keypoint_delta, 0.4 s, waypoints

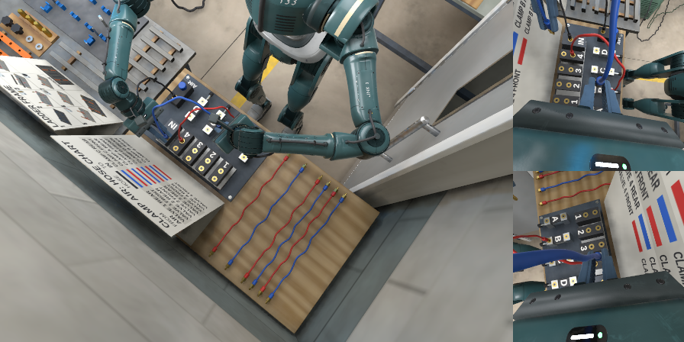R -291 1005 311, 47 80 -37, -62 0 -78, 13. L -109 954 321, -45 79 43, 68 -1 73, 14. Base. Camera 1208, 0 98 19, 100 0 0

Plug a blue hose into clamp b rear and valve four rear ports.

R497546500492501490508501510 L493580501500501495517501517 B500500500
